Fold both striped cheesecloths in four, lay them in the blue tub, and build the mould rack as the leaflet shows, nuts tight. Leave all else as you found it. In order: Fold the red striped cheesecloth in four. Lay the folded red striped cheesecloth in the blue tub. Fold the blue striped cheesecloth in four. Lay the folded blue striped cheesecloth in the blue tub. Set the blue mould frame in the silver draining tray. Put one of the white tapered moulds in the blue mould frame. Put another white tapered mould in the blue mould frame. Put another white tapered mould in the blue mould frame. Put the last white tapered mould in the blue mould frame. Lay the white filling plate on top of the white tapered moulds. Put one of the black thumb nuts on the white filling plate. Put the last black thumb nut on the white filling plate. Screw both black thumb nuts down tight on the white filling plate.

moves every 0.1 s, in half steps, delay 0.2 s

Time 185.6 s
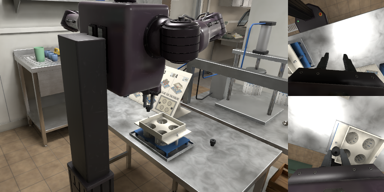C523 R511624505500600500591500458026e566521468 L477625545500600500466500594045e411527551

hold
R489496489501500498500
hold
hold
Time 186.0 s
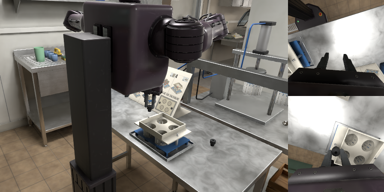C523 R511624505500600500591500458026e566520468 L478625545500600500466500594045e410527551

L506500502
R501508498 L501498498
R498522499
R498532499
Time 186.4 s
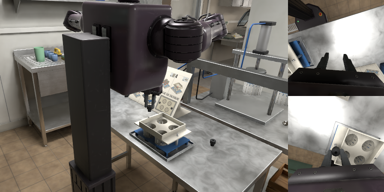C523 R512625506500600500591500458026e566521468 L478625545500600500466500594045e411527551

R498530499e494528504
R500520500e497524501
Re500514500
hold
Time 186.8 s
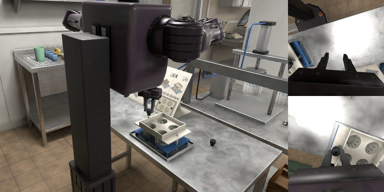C523 R511631506500600500591500458026e565525469 L477625545500600500466500594045e410526551

hold
hold
hold
hold
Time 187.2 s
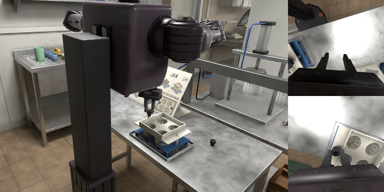C523 R512632506500600500591500458026e565527469 L478625545500600500466500594045e410527551

R499500497
hold
hold
hold
R498498495
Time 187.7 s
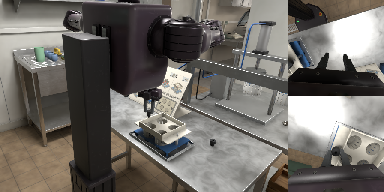C523 R512632506500600500591500458026e565527469 L478625545500600500466500594045e410527551

R497500492e503512497
R497500492
hold
hold
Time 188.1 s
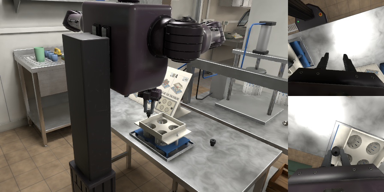C523 R511632506500600500591500458026e565528469 L478625545500600500466500594045e410527551

hold
R499502497
R499506497
R501508498e501514498
R501510498e504522495
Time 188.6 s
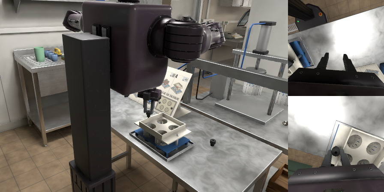C523 R511632505500600500591500458026e565528469 L478625545500600500466500594045e410527551

R502510496e504522495
R500508496e498518499
R499504497e498512499
R499498497e500498500
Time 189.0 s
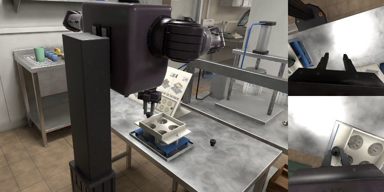C523 R511635505500600500591500458026e566532468 L478625545500600500466500594045e410527551

Re497494503
hold
hold
hold
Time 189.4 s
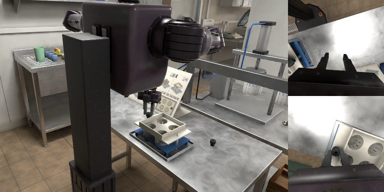C523 R511635505500600500591500458026e566533468 L478625545500600500466500594045e410527551

hold
R499498497500500500514
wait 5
R502492496500498500511
R507472494
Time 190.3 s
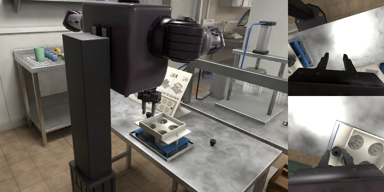C523 R511635506500600500591500458040e566533468 L478625545500600500466500594045e410527551

R524464490500492500500
R555476482500478500500
R581490473500468500500
R594498467500464500500
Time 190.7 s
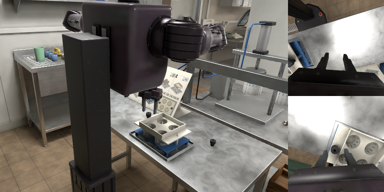C523 R513630505500600500592500460051e568530467 L478625545500600500466500594045e410527551

R596500466502462501500
R596500466500462500500
R594500467500464500500
R594500467500464500500
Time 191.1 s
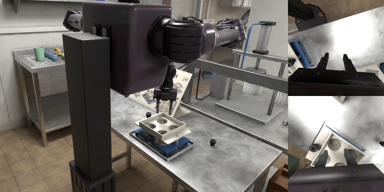C523 R533629499500600500599500486051e581523456 L478625545500600500466500594045e410527551

R594500467500462500500e532468448
R595500468500462500500
R595500468500462500500
R594506467500464500500
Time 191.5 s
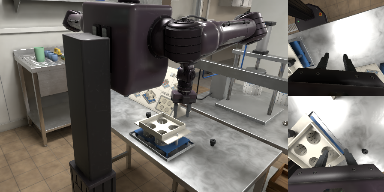C523 R554629492500600500599500515051e591517444 L478625545500600500466500594045e410527551

R591518468501464498500e527514446
R588536471501466498500e525544450
R583552472500468500500e520562456
R573558476500470500500e516566461 Le507498505
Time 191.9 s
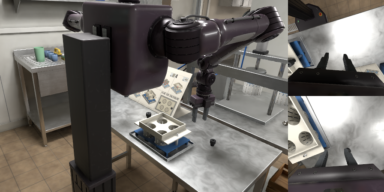C523 R574631486500600500591500542051e596515432 L478625545500600500466500594045e410527551

R555556482500476500500e507564473
R531548487500486500500e501550487
R514532493e498532499
R503514497
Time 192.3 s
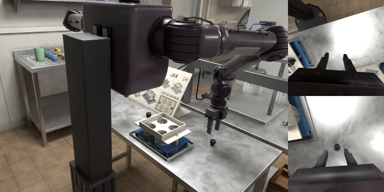C523 R590644481499600500580501560051e600528423 L478625545500600500466500594045e410527551

hold
hold
R499500497
hold
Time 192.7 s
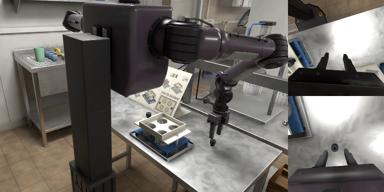C523 R592648481500600500579500562051e600532422 L478625545500600500466500594045e410527550

hold
hold
hold
R497516497
R493532495503500499500
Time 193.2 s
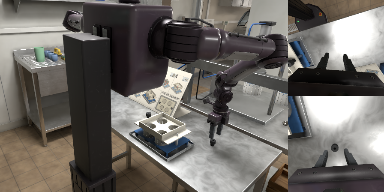C523 R592648481500600500579500562051e600532422 L478625545500600500466500594045e410527550

R493536495
R498530495
R499516497
hold
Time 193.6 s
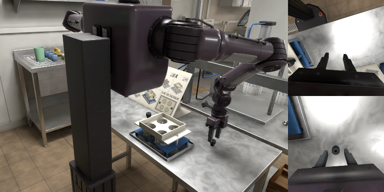C523 R591654480500600501579499562051e599536423 L478625545500600500466500594045e410527550

hold
R499498497500500500460
R502498496500500500460
R502498496500500500460
hold
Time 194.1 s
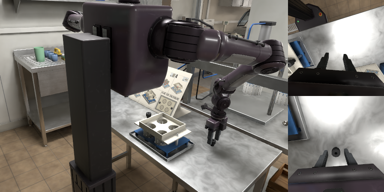C523 R591656480500600501579500562051e599537424 L478625545500600500466500594045e410527550

R499500497500500500465
hold
hold
hold
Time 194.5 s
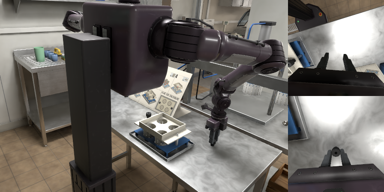C523 R592656480500600500579500562027e599537424 L478625545500600500466500594045e410527550

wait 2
R497478497 L506500490
R493456495 L514500482
R490442492500492500500 L520498473
R482438491500482500500 L525498467
R478440491500474500500 L532500459
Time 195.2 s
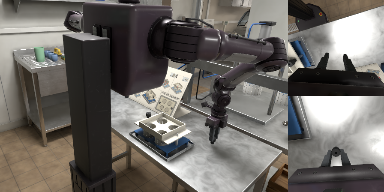C523 R591651480500600501579499562027e599534422 L479625543500600500466500594045e412527552

R473446491500468500500 L536500454
R469452491500464500500 L539500453
R467454491497464501500 L541500454
R463458489497464501500 L541500454
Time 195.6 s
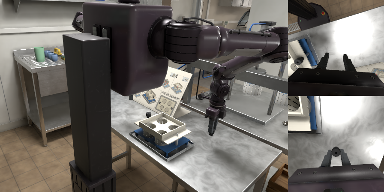C523 R586638479500600501565499576027e601526419 L486625535500600500466500594045e422529557

R458464487500464500500 L541500454e582506521
R458470487500464500500 L541500452
R460476486500464500500 L540500451
R457484484500466500500 L539502453
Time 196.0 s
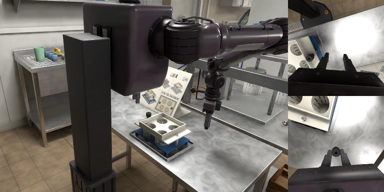C523 R578629477500600500542500591027e601519419 L495626526500600500466500594045e438531563

R454486485500466500500 L539500453
R453490487499464502500 L539500453e585498498
R452492486499464502500 L535500458e582486495
R452494485500464500500 L529502467e564494492
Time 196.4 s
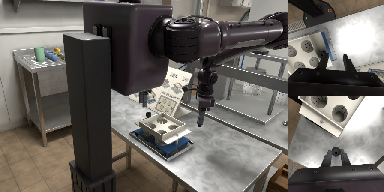C523 R569625474500600500516500599027e600516420 L504626516500600500466500594045e456534565

R452494485500466500500 L520508472e544504492
R450494486500466500500 L512514481e526512494
R449494488500466500500 L505520489e512516496
R453496489500470500500 L500524496e506514496
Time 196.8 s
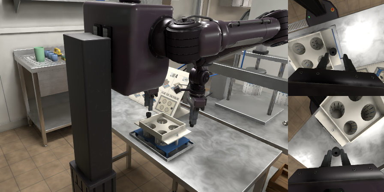C523 R559624471500600500489500599027e599515424 L511627508500600500465500594045e471533563

R459498489500478500500 L498524499
R463502489 L499520497
R467504491500496500500 L501516498
R479504493 L501508498
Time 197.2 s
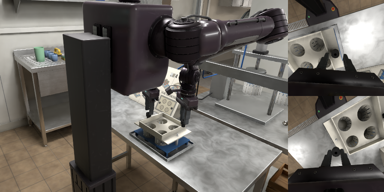C523 R549623469500600500467500594027e597514430 L512632507500600500466500594045e473536562

hold
hold
hold
R500516500
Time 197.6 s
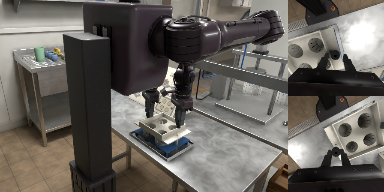C523 R544624468500600500465500594027e596516433 L512635507500600500466500594045e473537562

R500532500502502501500
R500532500 L498500499
R500524500
R501512498e498504506
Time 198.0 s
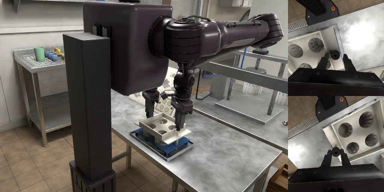C523 R544629468500600500466500594027e596518434 L512635507500600500466500594045e473537562

R499502497
hold
hold
hold
